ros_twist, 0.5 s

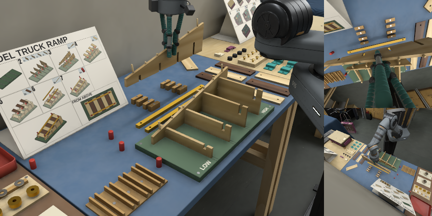R 454 -370 182, 1 -1 -100, -17 -99 1, 15. Base. Camera 487 691 572, -1 -87 -50, -100 1 0

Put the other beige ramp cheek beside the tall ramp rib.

twist: {linear: {x: -0.147, y: 0.163, z: 0.037}, angular: {x: 0.00, y: 0.00, z: 0.00}}
gripper: {position: 0.000}
cmd_vel: {linear: {x: 0.000, y: 0.000}, angular: {z: 0.000}}
